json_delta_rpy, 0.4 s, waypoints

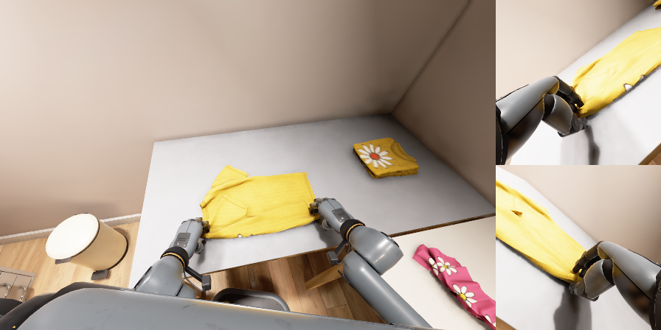R 407 -193 810, 27 11 -96, 89 35 29, 20, tips 17 29 124, 25 65 125, 6 65 124, -14 65 121. L 303 167 809, 27 -9 -96, -96 -8 -26, 21, tips 17 -28 123, 25 -65 125, 6 -65 124, -14 -66 121. Base. Camera 126 8 1407, 62 7 -78, 11 -99 0

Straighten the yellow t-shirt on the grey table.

{"right": {"position": {"x": 5.9, "y": -15.1, "z": 7.6}, "rotation": {"roll": -0.6, "pitch": 1.7, "yaw": 1.3}, "grip": 0.30, "thumb": {"thumb_x": 0.0, "thumb_y": -3.0, "thumb_z": 0.0}, "index": {"index_x": 0.1, "index_y": 2.5, "index_z": 0.0}, "middle": {"middle_x": 0.0, "middle_y": 2.9, "middle_z": 0.0}, "ring": {"ring_x": -0.2, "ring_y": 3.1, "ring_z": 0.0}}, "left": {"position": {"x": -3.0, "y": 18.5, "z": 8.1}, "rotation": {"roll": -1.7, "pitch": 4.4, "yaw": -4.7}, "grip": 0.32, "thumb": {"thumb_x": 0.0, "thumb_y": 4.1, "thumb_z": 0.0}, "index": {"index_x": 0.2, "index_y": -4.2, "index_z": 0.0}, "middle": {"middle_x": 0.0, "middle_y": -4.1, "middle_z": 0.0}, "ring": {"ring_x": -0.2, "ring_y": -3.4, "ring_z": 0.0}}}
